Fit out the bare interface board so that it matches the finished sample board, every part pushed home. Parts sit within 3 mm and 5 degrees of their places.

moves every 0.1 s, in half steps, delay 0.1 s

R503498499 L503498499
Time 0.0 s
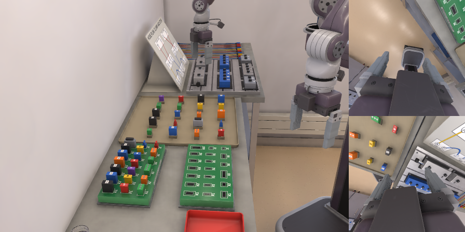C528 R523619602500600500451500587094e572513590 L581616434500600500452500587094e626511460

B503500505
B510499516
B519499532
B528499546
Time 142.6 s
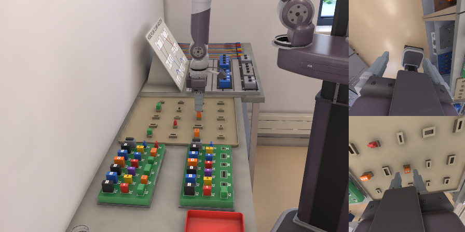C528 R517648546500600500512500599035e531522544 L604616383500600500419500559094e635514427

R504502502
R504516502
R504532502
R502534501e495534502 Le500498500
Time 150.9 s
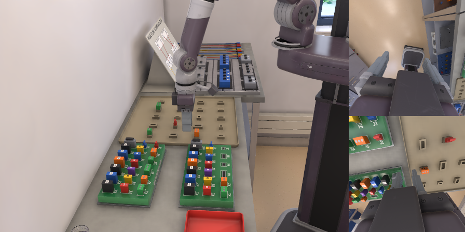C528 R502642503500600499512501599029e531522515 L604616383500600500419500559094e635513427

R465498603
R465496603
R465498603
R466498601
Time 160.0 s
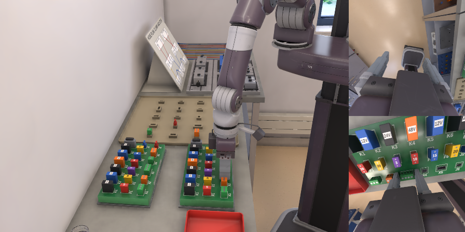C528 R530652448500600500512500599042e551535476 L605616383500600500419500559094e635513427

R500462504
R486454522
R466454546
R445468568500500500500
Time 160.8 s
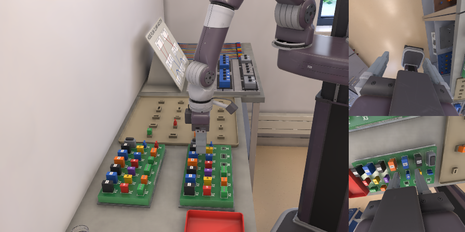C528 R512642468500600500512500599042e543525490 L604616383500600500419500559094e635513427

R429500593
R428500592
R424500591
R427500590
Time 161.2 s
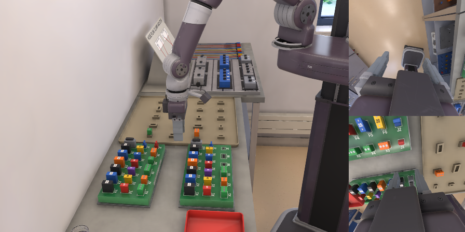C528 R494642489500600499512500599042e531528506 L605616383500600500419500559094e635513427

R427500590
R429504589
R432508588
R441516577
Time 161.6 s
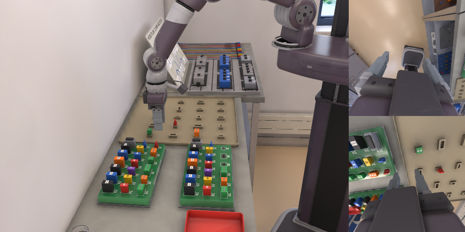C528 R479643506501600500512500599042e525532515 L604616383500600500419500559094e635513427

R454524558
R474522534
R490516513
R501508503
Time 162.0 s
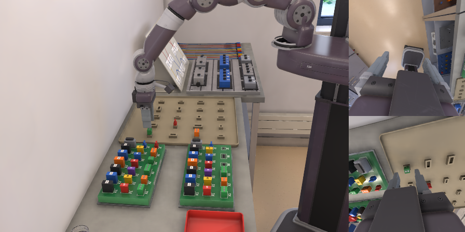C528 R470647516501600500512500599042e520541523 L604616384500600500419500559094e635513427

hold
R502498501
hold
R502500501500500500489
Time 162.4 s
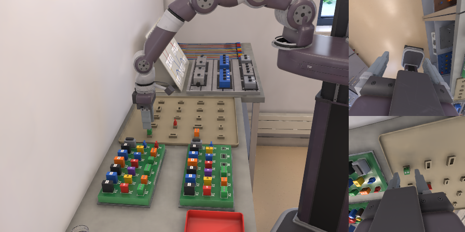C528 R470648516500600500512500599042e520542523 L604616383500600500419500559094e635513427

R504514500
R505532498
R504536500
R504528502
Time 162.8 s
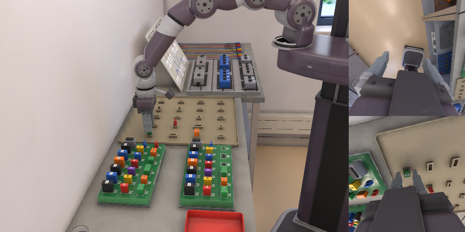C528 R471653516500600500512500599031e519545523 L604616383500600500419500559094e635513427

R504516502
hold
hold
hold
hold
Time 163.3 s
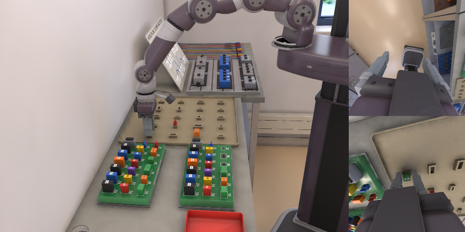C528 R471656516500600500512500599031e519549523 L604616383500600500419500559094e635513427

R503498499499500502469
hold
R502496501500500500500
hold
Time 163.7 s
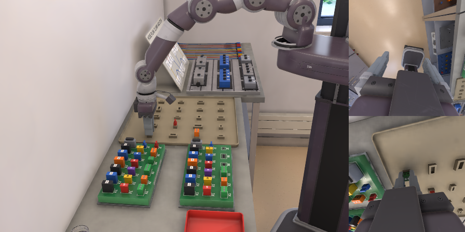C528 R471656516500600500512500599016e519548523 L604616383500600500419500559094e635513427

R502490501
R504474500
R505452498
R513430491
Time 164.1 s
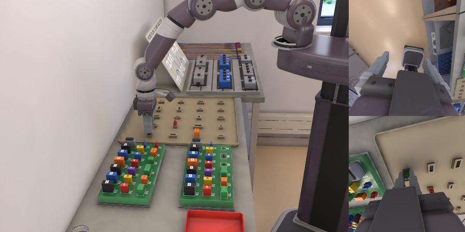C528 R471651516499600500512500599016e520544523 L604616383500600500419500559094e635513427

R528426477
R554442454
R572466434
R579484426
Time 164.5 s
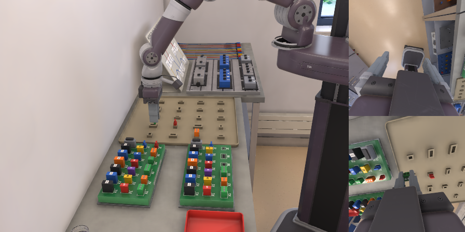C528 R479640509499600500512500599016e524532520 L604616384500600500419500559094e635513427

R580494424
R578498423
R580498424
R581500427
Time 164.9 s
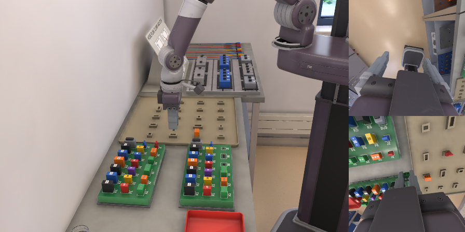C528 R496639493499600501512500599016e532524509 L604616383500600500419500559094e635513427

R581500427
R583498423
R582498421
R584500421
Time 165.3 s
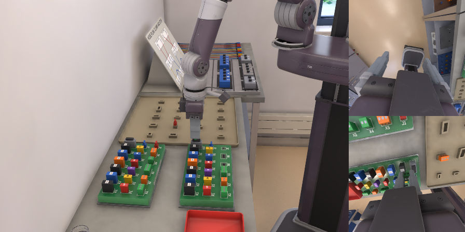C528 R515639475499600501512499599016e543521495 L605616383500600500419500559094e635513427

R579508426
R571520435
R554530452
R532536473
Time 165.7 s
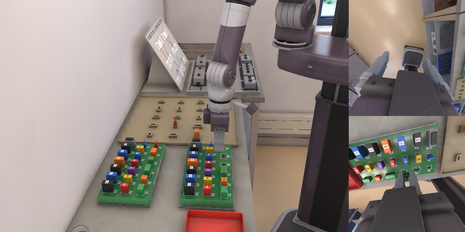C528 R530643461499600501512499599016e551523485 L605616383500600500419500559094e635513427

R514532489
R505522498
R502510501
hold
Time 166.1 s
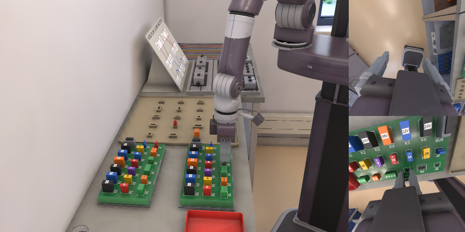C528 R531648460500600500512500599016e551527482 L605616383500600500419500559094e635513427

hold
R498504504
R496510505
R497516503
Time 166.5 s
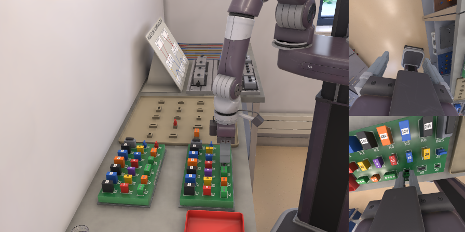C528 R531650460500600500512500599016e550529482 L605616383500600500419500559094e635513427

R500518500
R502520501
R502524501
R502522501
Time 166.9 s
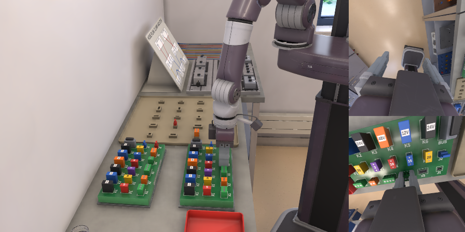C528 R530653460500600500512500599016e550531482 L605615383500600500419500559094e635513427

hold
R502508501
R502502501
hold
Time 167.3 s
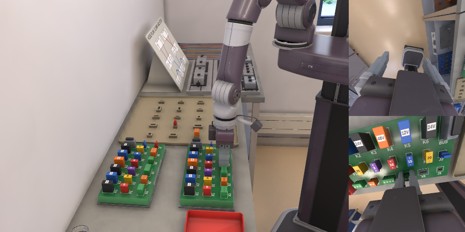C528 R530653460500600500512500599016e549532482 L605616383500600500419500559094e635514427

hold
hold
hold
R502498501
hold
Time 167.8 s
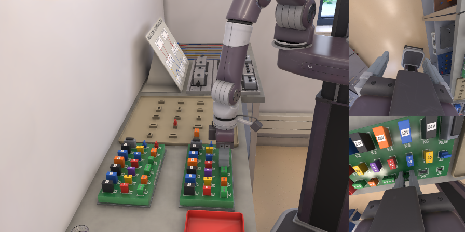C528 R530653460500600500512500599016e549532482 L605616383500600500419500559094e635513427

hold
hold
R502498501500500500518
hold
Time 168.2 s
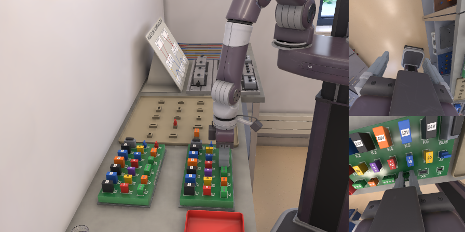C528 R530653460500600500512500599018e549532482 L605616383500600500419500559094e635513427

hold
hold
hold
R502480501
R501458503
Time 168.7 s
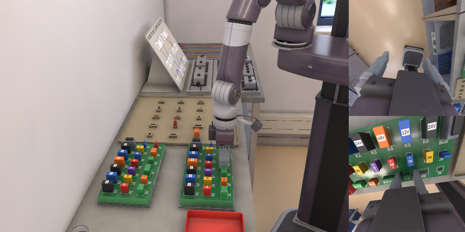C528 R531652460500600500512500599034e549531482 L605616383500600500419500559094e635513427

R495450522
R488454547
R480470570
R472486586
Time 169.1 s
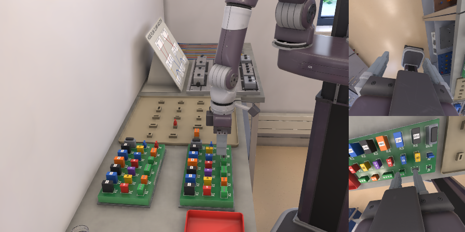C528 R528643466500600500512500599034e550523487 L605616383500600500419500559094e635513427

R469494593
R471498592
R474502591
R477502590
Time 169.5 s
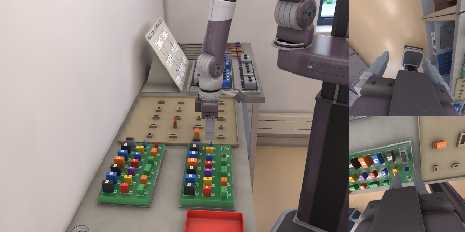C528 R522642486500600499512501599034e544519498 L604616383500600500419500559094e635513427

R476506592
R474510591
R479516576
R483522558
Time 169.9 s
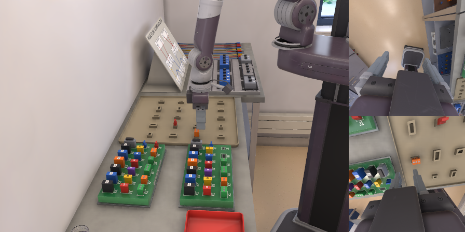C528 R516644505500600499512501599034e537520511 L605616383500600500419500559094e635513427

R489522534
R495516515
R498508504
hold
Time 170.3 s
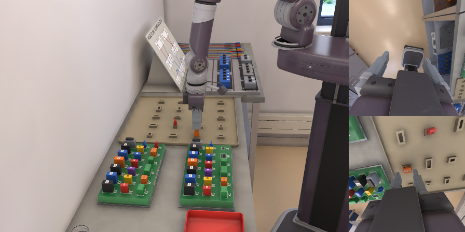C528 R513648511500600500512500599034e533524517 L604616383500600500419500559094e635513427

R502498501
hold
R502500501500500500505
R502514501
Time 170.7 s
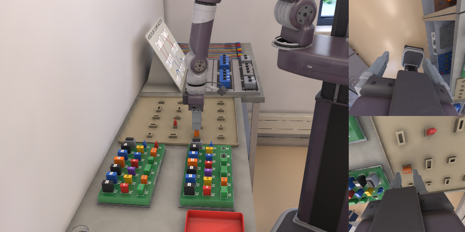C528 R513648511500600500512500599039e533524516 L604616383500600500419500559094e635513427

R501530503
R501536503
R499528502
R502516501499500502500
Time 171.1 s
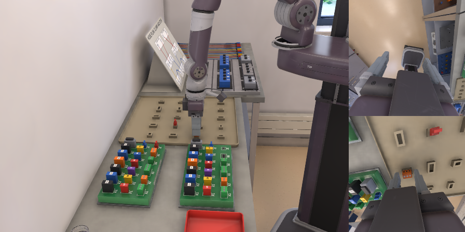C528 R513655511500600500512500599039e531529516 L604616383500600500419500559094e635513427

hold
hold
hold
R502498501500500500461
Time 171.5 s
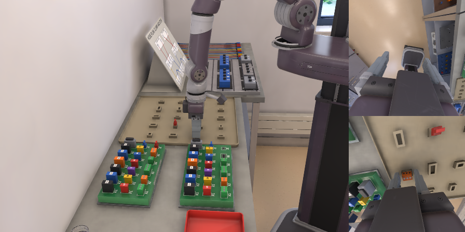C528 R513656511500600500512500599039e530531516 L605616383500600500419500559094e635513427

hold
hold
hold
R502496501
R502484501
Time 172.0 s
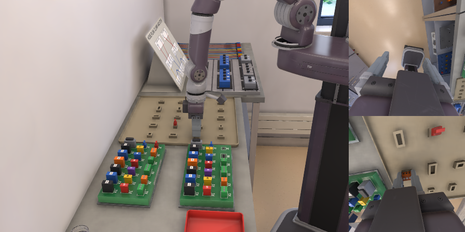C528 R513656511500600500512500599024e530531516 L604616383500600500419500559094e635513427

R502468501
R505448494
R511434481
R524442456
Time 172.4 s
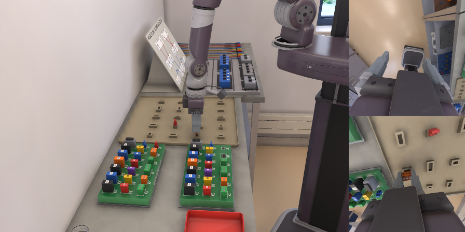C528 R513650511499600500512500599024e533525516 L604616383500600500419500559094e635513427

R537462429
R541480413
R544490408
R544496408
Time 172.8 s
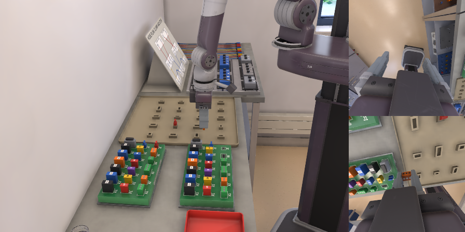C528 R520641497499600501512499599024e541518507 L605616383500600500419500559094e635514427

R542498411
R539508419
R534520430
R525526450
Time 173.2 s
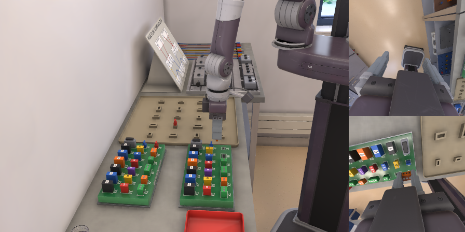C528 R528641479499600501512499599024e548518494 L605616383500600500419500559094e635513427

R515528472
R507522490
R502514496
R502506501
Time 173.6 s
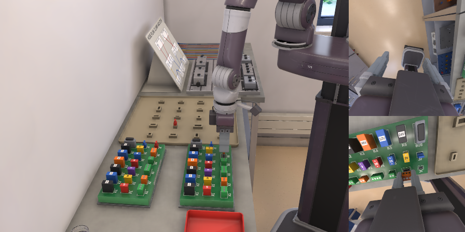C528 R532647471500600500512500599024e549524488 L605616383500600500419500559094e635513427

R502502501
hold
hold
R502502501
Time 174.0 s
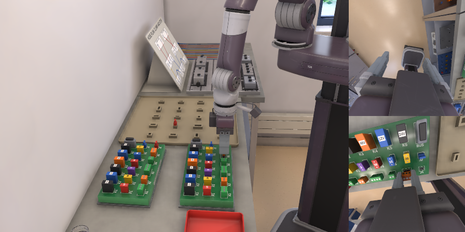C528 R532648471500600500512500599024e549525488 L605616383500600500419500559094e635513427

R502508501
R502514501
R502520501
R501524503
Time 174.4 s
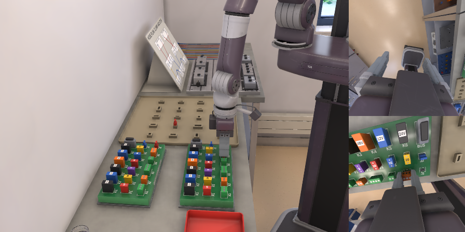C528 R532650471500600500512500599024e548527487 L605616383500600500419500559094e635513427

R501526503
R502520501
hold
R502510501
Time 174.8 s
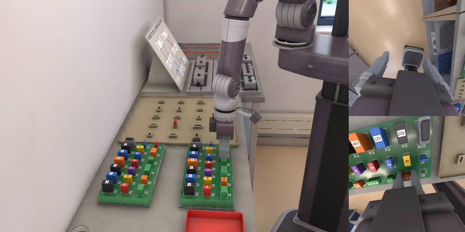C528 R532652471499600500512500599024e548529487 L605615383500600500419500559094e635514427

R502504501
R502502501
hold
hold
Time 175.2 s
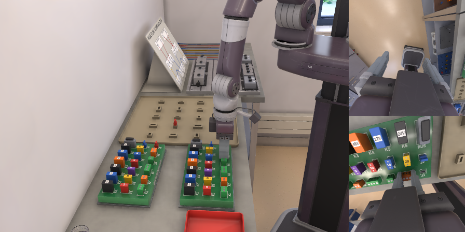C528 R532652471500600500512500599023e548529487 L605616383500600500419500559094e635514427

hold
R502498501
hold
hold
hold
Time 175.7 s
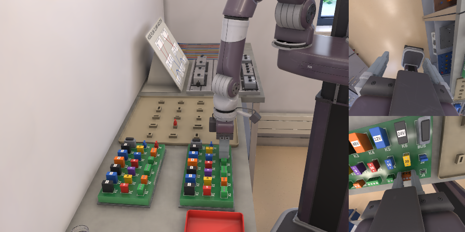C528 R532652471500600500512500599023e548529487 L604616383500600500419500559094e635513427

R502498501500500500514
R502498501500500500511
hold
hold
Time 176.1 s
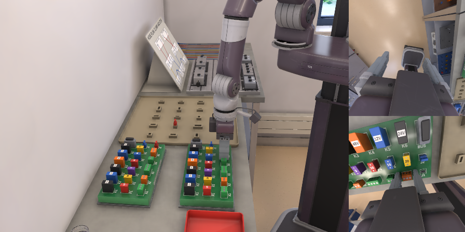C528 R532652471500600500512500599035e548529487 L605616383500600500419500559094e635513427

hold
R501482503
R498464504
R487454523
R473456549
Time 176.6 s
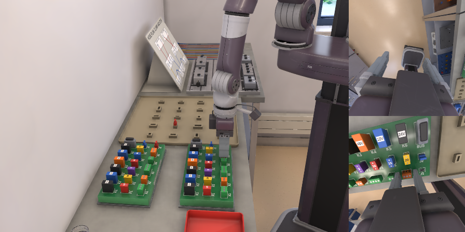C528 R532649471500600500512500599034e549525488 L605616383500600500419500559094e635513427

R459470571
R450488583
R446498590
R447502593
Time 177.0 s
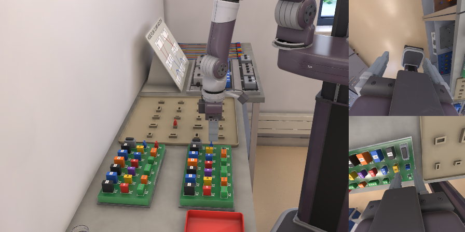C528 R522642487500600499512501599034e541520502 L605616383500600500419500559094e635513427

R447502593
R448500591
R448498591
R448498591
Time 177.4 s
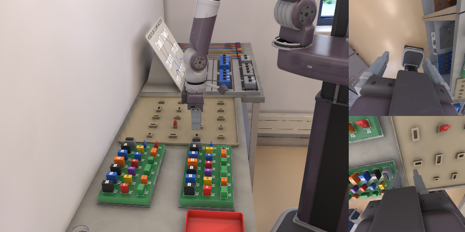C528 R510643506500600499512501599034e534521516 L604616383500600500419500559094e635513427

R448502591
R449506589
R455514576
R465522559
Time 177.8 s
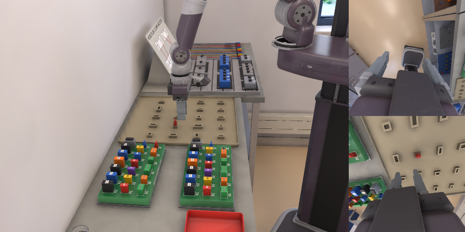C528 R499643522500600499512501599034e530523526 L604616383500600500419500559094e635513427

R480520535
R495514515
R500508504
hold
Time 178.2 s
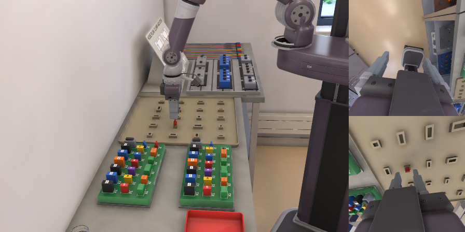C528 R494648531500600500512500599034e527528532 L604616383500600500419500559094e635514427

hold
R504516502500500500493
R504534500
R504536500
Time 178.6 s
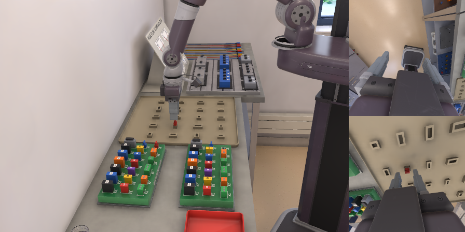C528 R494650531500600500512500599027e526530532 L604616383500600500419500559094e635513427

R502526501
R504514502
hold
hold
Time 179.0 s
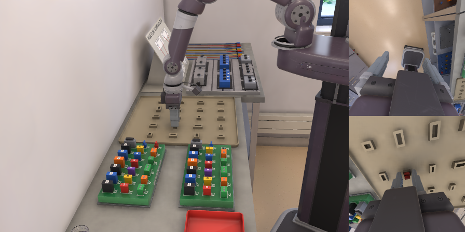C528 R494656531500600500512500599027e524536532 L604616383500600500419500559094e635513427

hold
R503496499499500502472
hold
R502498501500500500500
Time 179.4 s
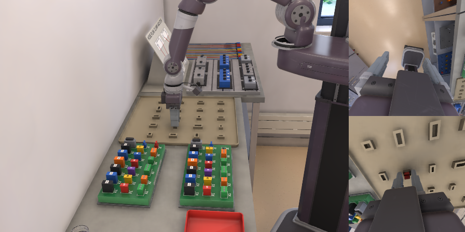C528 R494656531500600500512500599013e524535532 L604616383500600500419500559094e635513427

hold
R502494501
R502480501
R503462499
